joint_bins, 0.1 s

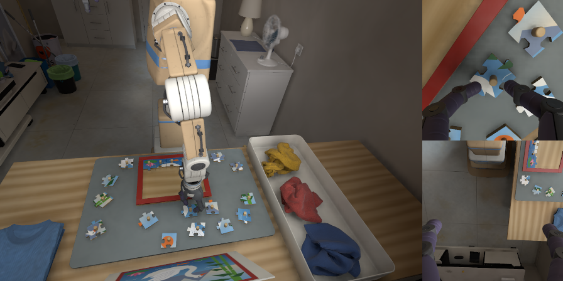R joints 164 -19 -132 72 7 83 147, 279 54 616, 0 0 -100, 0 100 0, 126, tips 0 -74 146, 0 74 147. L joints -32 86 -66 98 9 -11 39, -19 543 54, 0 -1 -100, -67 74 -1, 28, tips 0 23 146, 0 -22 147. Torso joints 669. Base. Camera 59 970 805, -21 -71 -68, -98 19 10

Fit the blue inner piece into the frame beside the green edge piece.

128 128 128 128 128 128 128 255 128 128 128 128 128 128 130 125 129 125 124 127 127 58 128 128 128 128 128 128 128 128 128 128
